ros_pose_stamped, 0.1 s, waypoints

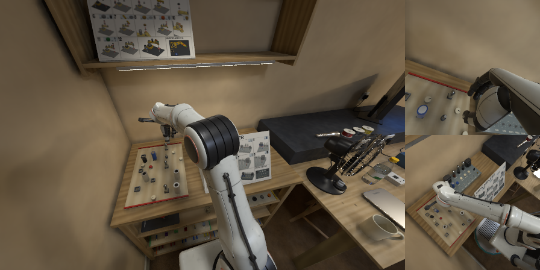R 757 156 986, 2 4 -100, 94 -33 0, 43, tips 22 34 177, 34 98 178, 9 98 177, -14 57 94, -30 55 85. Base. Camera 26 134 1545, 77 -21 -61, -27 -96 0
pose: {position: {x: 0.7568, y: 0.1557, z: 0.9864}, orientation: {x: -0.816, y: -0.578, z: -0.017, w: 0.011}}
gripper: {position: 0.0425}
thumb: {thumb_x: 0.0215, thumb_y: 0.0343, thumb_z: 0.1767}
index: {index_x: 0.0340, index_y: 0.0985, index_z: 0.1784}
middle: {middle_x: 0.0088, middle_y: 0.0978, middle_z: 0.1775}
ring: {ring_x: -0.0139, ring_y: 0.0574, ring_z: 0.0936}
little: {little_x: -0.0299, little_y: 0.0551, little_z: 0.0848}
base: {forward: 0.0000, left: 0.0000, turn_left: 0.000}

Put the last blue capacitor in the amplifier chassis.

pose: {position: {x: 0.7533, y: 0.1788, z: 0.9829}, orientation: {x: -0.738, y: -0.674, z: -0.015, w: 0.012}}
gripper: {position: 0.0426}
thumb: {thumb_x: 0.0215, thumb_y: 0.0338, thumb_z: 0.1759}
index: {index_x: 0.0336, index_y: 0.0988, index_z: 0.1780}
middle: {middle_x: 0.0088, middle_y: 0.0979, middle_z: 0.1774}
little: {little_x: -0.0296, little_y: 0.0550, little_z: 0.0848}
base: {forward: 0.0002, left: -0.0004, turn_left: 0.000}
